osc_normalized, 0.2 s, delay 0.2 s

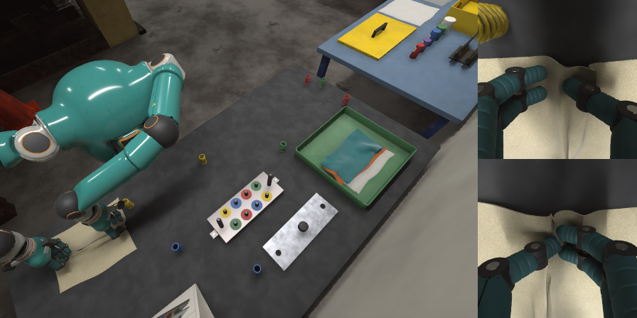R 330 -400 15, -2 0 -100, -100 4 2, 0, tips 0 -5 142, 12 7 144, -12 8 145. L 351 -217 14, -3 1 -100, 98 -20 -3, 15, tips 0 14 141, 12 -18 144, -12 -18 143. Base. Camera 804 19 777, -43 29 -86, 64 77 -5

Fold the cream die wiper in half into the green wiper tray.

[0.000, 0.000, 0.000, 0.000, 0.000, 0.000, 1.00, 0.000, 0.000, 0.000, 0.000, 0.000, 0.000, 0.000, 0.000, 0.000, 0.000, 0.000, 0.000, 0.000, 0.000, 0.000, 0.82, 0.000, 0.114, 0.049, 0.000, -0.093, 0.034, 0.000, -0.085, 0.029, 0.000, 0.000, 0.000]
